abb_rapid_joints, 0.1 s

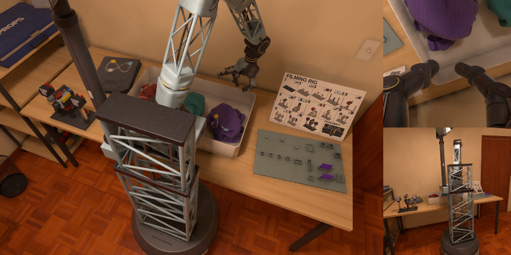R joints 39 13 9 130 7 37 -103, 473 -207 296, 4 10 -99, 38 92 11, 22, tips 0 -24 176, 30 124 157, 0 22 178, -30 123 159. Torso joints 581. Base. Camera -507 -310 1181, 57 22 -79, 36 -93 0
MoveAbsJ [38.7,13.4,9.3,130.4,6.8,37.2,-102.7], vmax, fine, tool0;
g_MoveTo 22.2;
Set_thumb [0.0,-23.8,176.1];
Set_index [30.3,124.4,157.3];
Set_middle [0.0,21.7,178.1];
Set_ring [-30.3,122.7,158.8];
Set_torso [581.1];
Set_base [0.0,0.0,0.0];

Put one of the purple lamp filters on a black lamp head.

MoveAbsJ [45.1,16.8,3.0,124.1,6.8,39.5,-101.0], vmax, fine, tool0;
g_MoveTo 22.4;
Set_thumb [0.0,-23.1,176.0];
Set_index [30.3,124.7,157.4];
Set_middle [0.0,21.4,178.0];
Set_ring [-30.3,125.2,156.4];
Set_base [0.0,0.1,0.0];
